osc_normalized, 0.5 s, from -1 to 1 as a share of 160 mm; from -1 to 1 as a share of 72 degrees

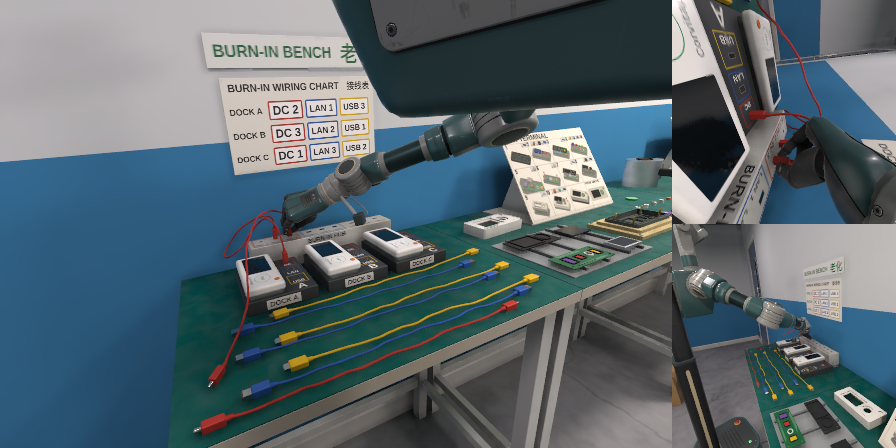R 645 -222 87, 71 -4 -71, 17 98 12, 0, tips 11 38 124, 16 58 126, 7 45 63, -10 43 56, -22 42 51. Base. Camera -6 211 345, 70 -64 -31, -69 -72 -7

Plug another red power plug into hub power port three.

[-0.044, 0.009, 0.123, 0.002, 0.002, 0.004, 0.94, -0.049, -0.168, 0.061, -0.033, 0.188, 0.076, 0.000, 0.000, 0.000, 0.000, 0.000, 0.000, 0.000, 0.000, 0.000, 0.000, -0.001, -0.001]
